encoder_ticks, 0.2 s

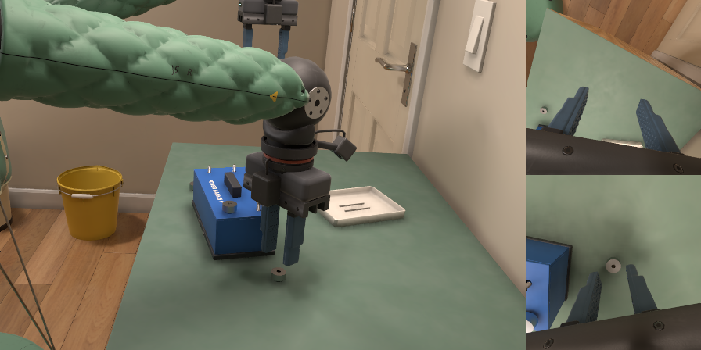R joints -37 118 34 108 109 -77 -4, 703 -480 48, 0 0 -100, 59 -80 0, 32. L joints 112 30 -89 101 -69 98 -7, 716 19 203, -1 0 -100, 98 20 -1, 60. Torso joints 455. Camera 598 -1126 416, 11 92 -38, 99 -9 7
1632,3396,2434,3273,3292,1167,2000,32,3320,2389,1033,3192,1259,3159,1974,60,455

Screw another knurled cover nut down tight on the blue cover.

1612,3386,2448,3276,3279,1167,1906,32,3320,2389,1032,3192,1259,3159,1974,60,456
